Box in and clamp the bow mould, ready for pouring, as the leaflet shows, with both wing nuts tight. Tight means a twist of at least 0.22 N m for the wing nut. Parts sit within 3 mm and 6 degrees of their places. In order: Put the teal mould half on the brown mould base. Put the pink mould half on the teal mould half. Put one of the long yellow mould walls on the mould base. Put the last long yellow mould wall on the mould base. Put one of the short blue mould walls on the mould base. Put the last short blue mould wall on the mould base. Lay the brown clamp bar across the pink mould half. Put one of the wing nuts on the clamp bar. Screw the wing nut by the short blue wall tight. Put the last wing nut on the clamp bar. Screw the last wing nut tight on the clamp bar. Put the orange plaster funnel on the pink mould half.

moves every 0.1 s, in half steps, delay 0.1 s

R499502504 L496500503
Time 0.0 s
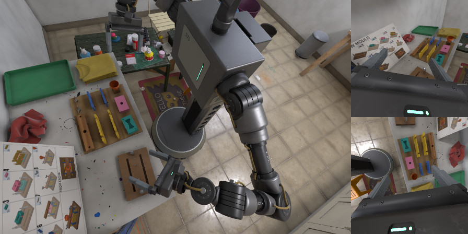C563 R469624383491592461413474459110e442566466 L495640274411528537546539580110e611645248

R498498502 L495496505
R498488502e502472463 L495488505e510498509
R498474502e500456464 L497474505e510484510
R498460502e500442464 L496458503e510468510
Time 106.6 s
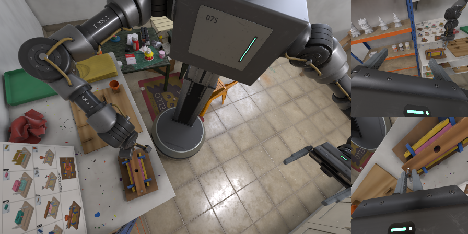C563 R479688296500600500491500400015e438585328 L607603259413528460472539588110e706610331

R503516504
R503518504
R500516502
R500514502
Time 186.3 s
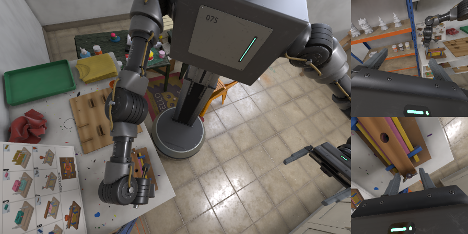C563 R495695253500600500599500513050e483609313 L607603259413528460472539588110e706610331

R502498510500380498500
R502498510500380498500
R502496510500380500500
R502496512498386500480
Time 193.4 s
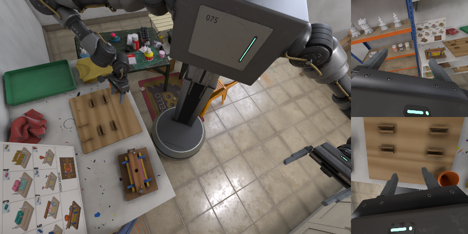C563 R452690368480595476429503571064e408594409 L607603259413528460472539588110e706610331

R482502540492468501500
R482502540492468503500
R483504545492462503505
R479506566493450505500
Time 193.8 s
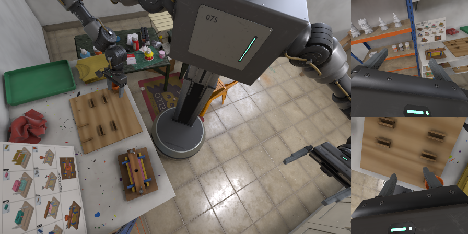C563 R448689375484594470416503554075e409586423 L607603259413528460472539588110e706610331

R473506580491442506500
R477504577493446505500
R484502560495458505504
R490504538497472505500
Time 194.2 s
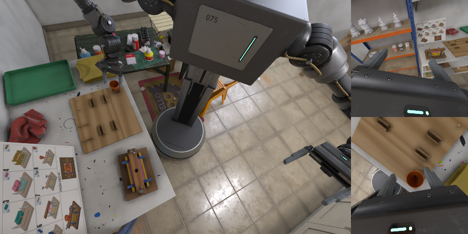C563 R443690389493592462402501521079e410577429 L607603260413528460472539588110e706610331

R496504523498484502500
R500504510
R501502508500498500500
hold
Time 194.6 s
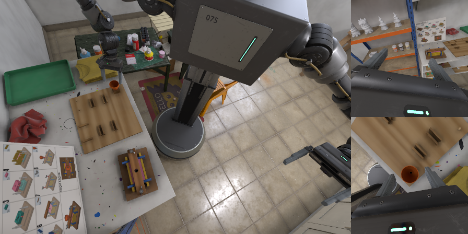C563 R441690393496592461401500511079e410574430 L607603259413528460472539588110e706610331

hold
hold
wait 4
R502504502
R504504501
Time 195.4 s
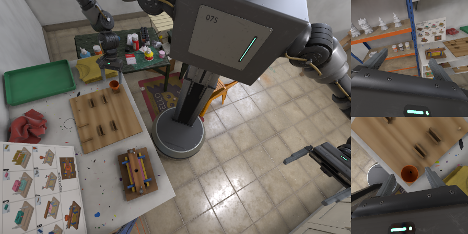C563 R441690393496592461401500511079e410574431 L607603259413528460472539588110e706610331

hold
hold
hold
R502512502498498500495
R504524501498498500491
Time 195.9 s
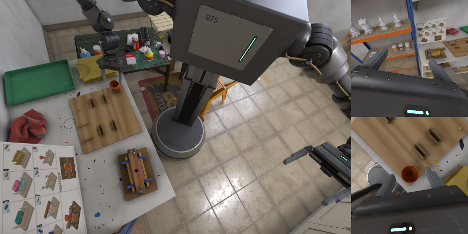C563 R442690393496592461401500511079e410575430 L607603259413528460472539588110e706610331

R506542501
R504550501500500500496
R504544501
R502530502
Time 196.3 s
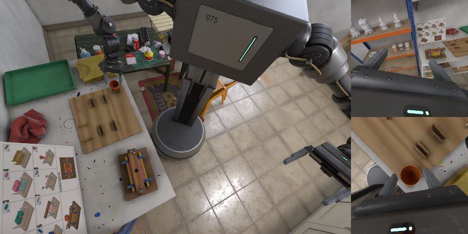C563 R442697393496592460400500510068e410582429 L607603259413528460472539588110e706610331

R502516502
hold
hold
R502502502500500500473
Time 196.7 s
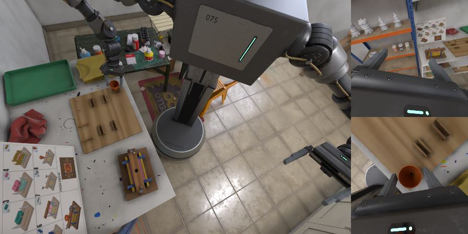C563 R442701392496592460400500510068e410585428 L607603259413528460472539588110e706610331

hold
hold
hold
hold
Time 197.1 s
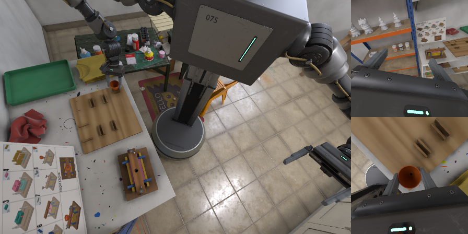C563 R442701392496592460400500510054e410585428 L607603259413528460472539588110e706610331

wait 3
R501490504
R503478504
R502464502
R505456493
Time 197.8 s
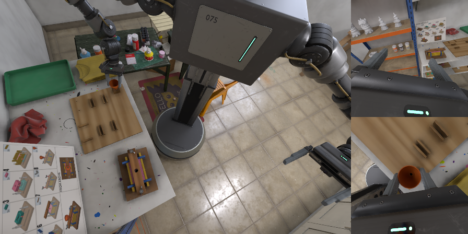C563 R442698392496592460400500510053e410583428 L607603259413528460472539588110e706610331

R513454469
R524458441
R537466417
R540474402
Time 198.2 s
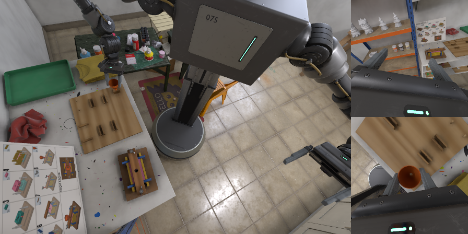C563 R445689384496592460400500510053e410577429 L607603259413528460472539588110e706610331

R543480395500498498500
R545482393
R545484395
R545486393e490570406
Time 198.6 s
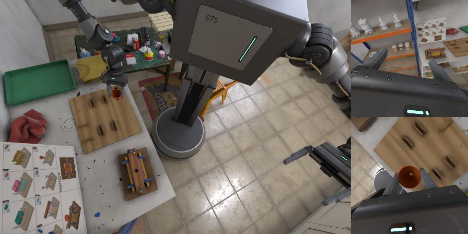C563 R453684363497592460400501509053e409582425 L607603259413528460472539588110e706610331

R543486393e492570371
R540484392
R541486394
R541486394
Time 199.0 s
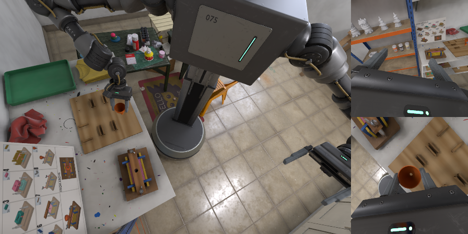C563 R462680341497591459400501509053e407595404 L607603259413528460472539588110e706610331

R541488394
R541486396
R543486395e549488350
R543486395e553482369
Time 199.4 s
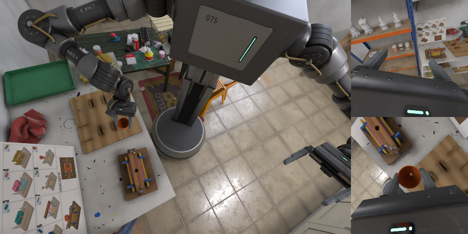C563 R469677320497591460400501509053e413599372 L607603259413528460472539588110e706610331

R543484393e554484387
R545484393e559492403
R545484393e560494413
R543488395e560496423
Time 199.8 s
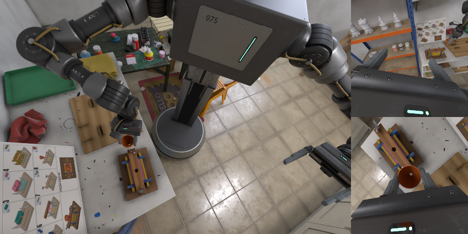C563 R478674298497592461400500509053e422596349 L607603259413528460472539588110e706610331

R541498398e559500431
R539510408
R529526430498500500500
R517538457
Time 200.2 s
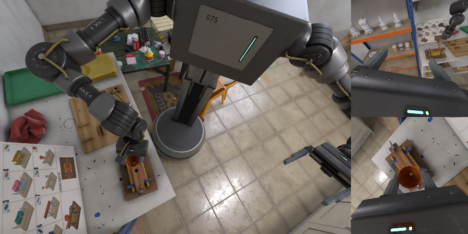C563 R485674278497592461400500509053e433596335 L607603259413528460472539588110e706610331

R507536483
R502526498
R501514504
R501508506
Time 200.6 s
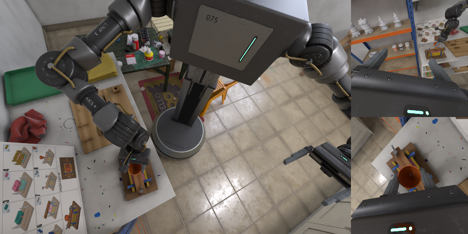C563 R487680274497592460400500509053e438600332 L607603259413528460472539588110e706610331

R501504504
hold
hold
hold
hold
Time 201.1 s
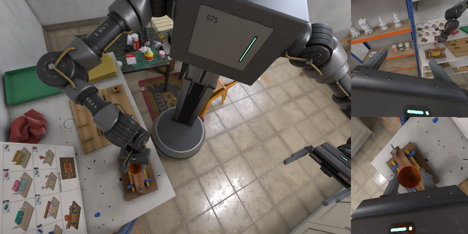C563 R487681274497592460400500509053e438600333 L607603259413528460472539588110e706610331

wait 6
R501498504
hold
hold
hold
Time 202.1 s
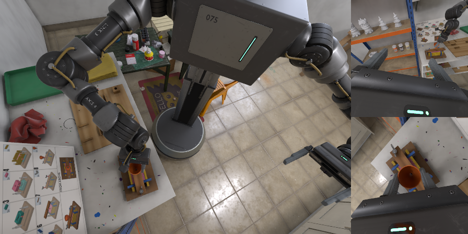C563 R487681274497592460400500509053e437600333 L607603259413528460472539588110e706610331

R498504502500502500500
R498506500
R500512500502502502500
R500514500
R500516502
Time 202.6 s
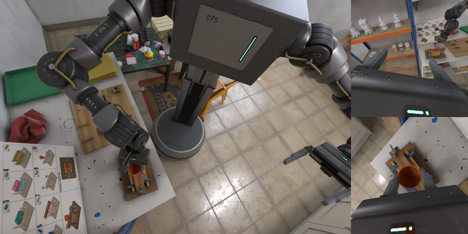C563 R486682274496592461401500510053e438601333 L607603259413528460472539588110e706610331

R500518502
R501524504
R501528504
R501524504
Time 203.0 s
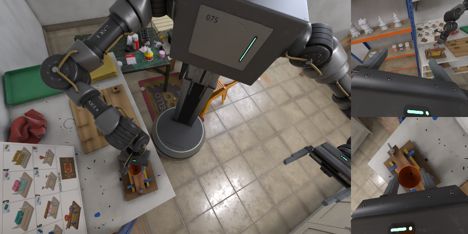C563 R486685273495592461401499510053e439603333 L607603259413528460472539588110e706610331

R500516502
hold
R501504504
R501502504
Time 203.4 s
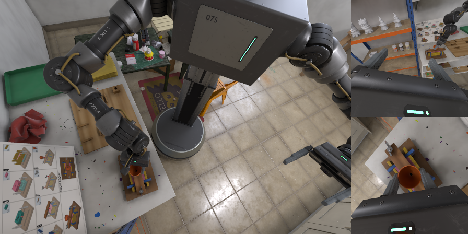C563 R486689273495592461401500510053e439605333 L607603259413528460472539588110e706610331

hold
hold
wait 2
R501500504500500500519
hold
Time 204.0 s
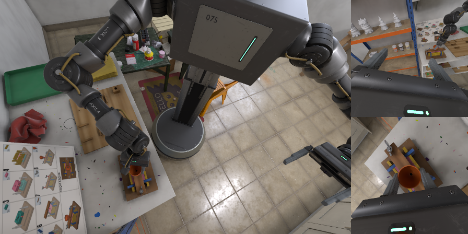C563 R486689273496592461401500510053e439605333 L607603259413528460472539588110e706610331

hold
hold
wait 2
R500492502
R500480502
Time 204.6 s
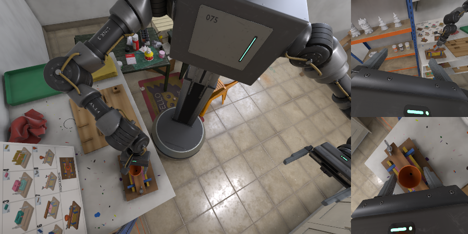C563 R486689273496592461401500510072e439605333 L607603259413528460472539588110e706610331

R502458502
R503440504
R502424514
R503420530e489436486
